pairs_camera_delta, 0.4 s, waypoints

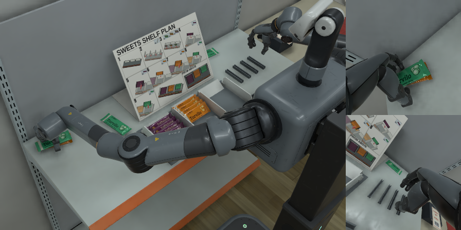R 361 -285 1715, -3 68 73, -66 -56 50, 42, tips 17 17 124, 26 76 125, 6 76 125, -13 40 67. L -451 102 1508, -4 68 73, 60 60 -53, 34, tips 17 -12 111, 27 -81 113, 6 -44 75, -13 -41 67. Base. Camera 1194, 3 -69 -73

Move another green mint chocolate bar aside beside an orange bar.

R: position x=+0 y=+0 z=+0 grip=+1 thumb thumb_x=+0 thumb_y=+0 thumb_z=+0 index index_x=+1 index_y=+0 index_z=+0 middle middle_x=+0 middle_y=+0 middle_z=+0 ring ring_x=+0 ring_y=+0 ring_z=-1 | L: position x=+0 y=+0 z=+0 grip=-10 thumb thumb_x=+1 thumb_y=-8 thumb_z=-3 index index_x=+0 index_y=+8 index_z=-4 middle middle_x=+0 middle_y=+0 middle_z=-2 ring ring_x=+0 ring_y=+0 ring_z=-2 | base forward=+0 left=+0 turn_left=+0.0
